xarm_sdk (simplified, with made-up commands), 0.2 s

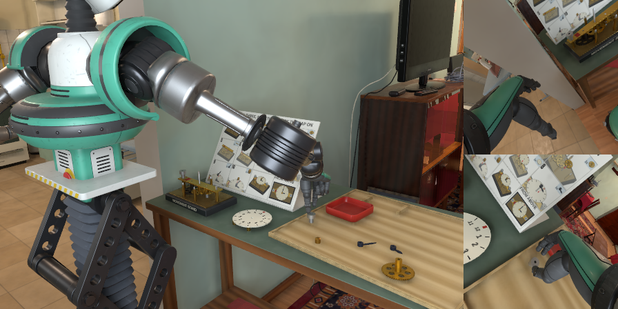R 493 -272 882, 0 0 -100, 93 37 1, 33, tips 14 23 124, 24 72 125, 6 70 125, -10 41 58, -22 40 52. L 229 381 942, 0 1 -100, -100 0 0, 96, tips 15 12 123, 21 -106 124, 4 -106 125, -13 -107 122, -28 -104 102. Base. Camera -470 -890 1390, 69 66 -29, 68 -73 -5
right.set_servo_cartesian([493.2, -272.3, 882.1, 179.7, -0.1, 111.9])
right.set_gripper_position(288)
right.move_thumb(14.3, 23.4, 124.1)
right.move_index(24.1, 71.5, 125.3)
right.move_middle(6.3, 70.3, 124.8)
right.move_ring(-9.8, 41.4, 58.3)
right.move_little(-21.9, 40.5, 52.4)
left.set_servo_cartesian([228.9, 381.3, 941.9, 180.0, 0.3, -89.9])
left.set_gripper_position(850)
left.move_thumb(15.0, 12.0, 123.1)
left.move_index(21.1, -105.7, 124.2)
left.move_middle(4.0, -106.2, 125.3)
left.move_ring(-12.6, -106.9, 121.6)
left.move_little(-28.2, -104.4, 102.2)
base.move(0.0, 0.0, 0.0)

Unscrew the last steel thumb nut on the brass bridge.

right.set_servo_cartesian([487.3, -237.9, 896.9, 179.7, -0.1, 111.4])
right.set_gripper_position(314)
right.move_thumb(15.4, 21.6, 124.1)
right.move_index(24.1, 72.4, 125.2)
right.move_middle(6.3, 71.8, 124.8)
right.move_ring(-9.8, 40.4, 65.3)
right.move_little(-20.9, 39.5, 58.4)
left.set_servo_cartesian([228.8, 381.5, 941.5, 180.0, 0.3, -89.9])
